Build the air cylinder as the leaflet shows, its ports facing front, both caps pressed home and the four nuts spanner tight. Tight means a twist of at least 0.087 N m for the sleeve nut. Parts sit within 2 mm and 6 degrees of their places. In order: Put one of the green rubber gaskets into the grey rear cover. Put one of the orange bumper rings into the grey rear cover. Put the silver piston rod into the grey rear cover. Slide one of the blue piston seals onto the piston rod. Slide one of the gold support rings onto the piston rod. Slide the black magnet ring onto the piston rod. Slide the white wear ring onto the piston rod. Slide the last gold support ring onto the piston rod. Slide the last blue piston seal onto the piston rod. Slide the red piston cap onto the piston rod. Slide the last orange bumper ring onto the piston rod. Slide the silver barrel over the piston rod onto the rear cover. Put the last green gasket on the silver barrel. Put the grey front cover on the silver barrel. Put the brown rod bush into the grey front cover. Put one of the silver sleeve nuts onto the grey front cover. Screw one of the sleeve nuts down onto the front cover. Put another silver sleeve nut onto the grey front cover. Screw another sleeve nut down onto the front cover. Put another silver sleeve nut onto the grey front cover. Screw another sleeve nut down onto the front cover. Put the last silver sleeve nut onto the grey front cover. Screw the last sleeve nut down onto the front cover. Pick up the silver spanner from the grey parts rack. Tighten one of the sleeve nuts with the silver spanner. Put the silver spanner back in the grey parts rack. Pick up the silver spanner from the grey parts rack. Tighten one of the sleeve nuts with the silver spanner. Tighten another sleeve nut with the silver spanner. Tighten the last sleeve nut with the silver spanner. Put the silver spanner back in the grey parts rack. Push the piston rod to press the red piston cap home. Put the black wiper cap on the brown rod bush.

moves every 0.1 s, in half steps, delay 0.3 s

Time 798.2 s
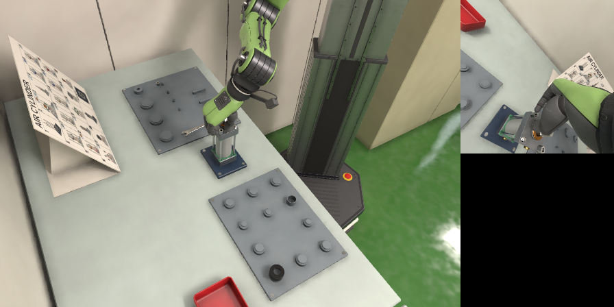C551 R498682414501595530413516453008t515530624i516564625m506543574r490541566e524638486

Rt500506499i500495499m500500498r500500498
Rt500511497i501490497m500500497r500500497
Rm500500497r500500497
Rt501508498i501493498m500500497r500500497
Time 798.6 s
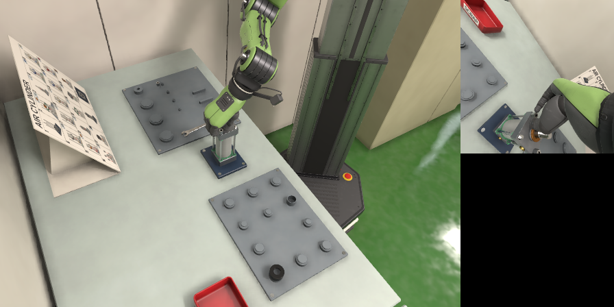C551 R498682414495595532420515442005t516533624i516563625m506543574r490541566e524638488

Rt501509497i501492498m500500497r500500497
R501500499499506499500m500500497r500500497
R499500499499512499500t501509497i501491497m500500497r500500497
R499500499497522497500t501509497m500500497r500501497
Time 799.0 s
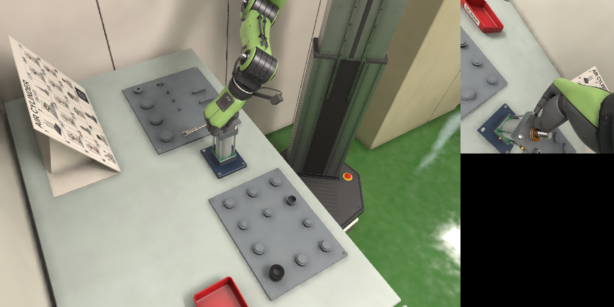C551 R498682414495595531420515442000t515537623i516559624m506543570r490541562e524638488

R497500500497530497500m500500497
R497500500498534496500
R497500500498532496500t501510497m500501498r500501498
R499500501497532497500
